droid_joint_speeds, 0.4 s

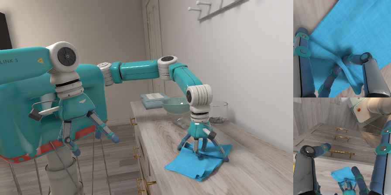R joints 89 51 -64 119 97 -88 -14, 383 -109 1018, 9 12 -99, -21 97 11, 64, tips 0 -39 123, 95 0 110, 0 39 123, -90 0 114. L joints 86 46 -91 76 -82 73 -45, 547 223 865, 0 1 -100, -2 -100 -1, 5, tips 0 11 116, 85 0 117, 0 -8 116, -85 0 117. Torso joints 418. Camera 788 -381 1215, -59 78 -20, 80 59 -9

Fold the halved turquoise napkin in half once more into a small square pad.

[0.00, -0.01, 0.00, -0.01, 0.00, 0.00, 0.00, 0.48, 0.000, 0.000, 0.000, 0.000, 0.000, 0.000, 0.000, 0.000, 0.000, 0.000, 0.000, 0.000, -0.01, -0.01, 0.00, -0.01, 0.00, -0.01, -0.01, 1.00, 0.000, -0.017, 0.000, -0.005, 0.000, 0.002, 0.000, 0.018, -0.003, 0.016, 0.000, 0.007, 0.000]
